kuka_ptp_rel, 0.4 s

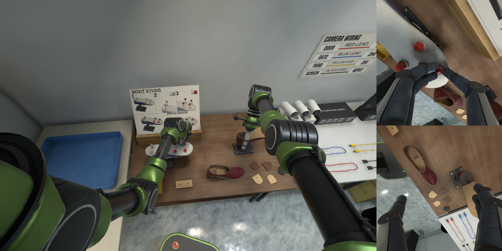R joints -9 62 12 6 -114 10, 673 -116 1089, 0 0 -100, 100 0 0, 126, tips 0 -75 146, 12 74 147, -12 74 147. L joints 0 16 73 20 -55 147, 622 198 963, -2 1 -100, 90 -43 -3, 7, tips 0 15 145, 12 -10 145, -12 -10 145. Torso joints 844. Base. Camera 108 22 1841, 58 17 -80, 28 -96 0

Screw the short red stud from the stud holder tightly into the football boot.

R: PTP_REL {A1 -0.05, A2 -0.39, A3 0.86, A4 0.03, A5 -0.45, A6 0.12}
L: PTP_REL {A1 2.50, A2 8.05, A3 -11.49, A4 13.69, A5 -23.85, A6 -46.46}
L: GRIP(0.0)
L: SET_thumb({thumb_x 0.0, thumb_y -9.9, thumb_z -6.2})
L: SET_index({index_x 0.0, index_y 7.5, index_z -3.6})
L: SET_middle({middle_x 0.0, middle_y 8.7, middle_z -4.6})
